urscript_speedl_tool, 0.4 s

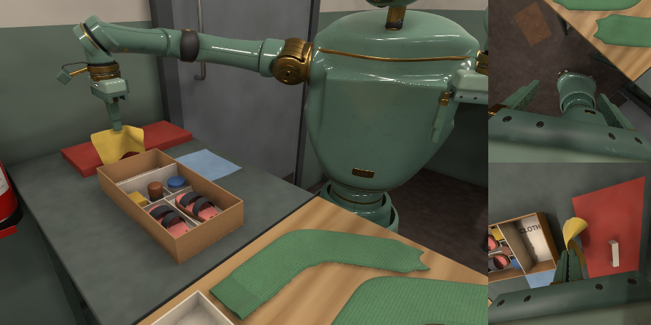R -325 284 730, 1 100 0, -68 0 73, 2. L 423 231 520, 0 100 0, -93 0 36, 110. Base. Camera 414, 0 47 88, 100 0 0

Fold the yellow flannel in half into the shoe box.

speedl(in_tool([0.012, -0.023, 0.042, 0.00, 0.00, 0.00]), a=5) # right
rq_move(255) # right
speedl(in_tool([0.000, 0.000, 0.000, 0.00, 0.00, 0.00]), a=5) # left
rq_move(0) # left
set_base([0.000, 0.000, 0.000])
